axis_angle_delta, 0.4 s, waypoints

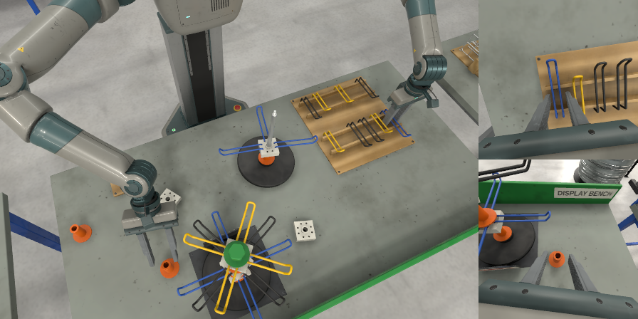R 749 -383 80, 53 -11 -84, -21 -98 0, 52. L 592 523 21, 0 0 -100, 0 -100 0, 38. Base. Camera 975 -267 944, -43 20 -88, 40 92 1

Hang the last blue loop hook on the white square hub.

right position: 0.0 -0.1 0.0
left position: 0.0 0.0 0.0; rotation: 0.52 0.35 -0.78 0.5; gripper: 0.0
base: -0.1 0.1 0.0
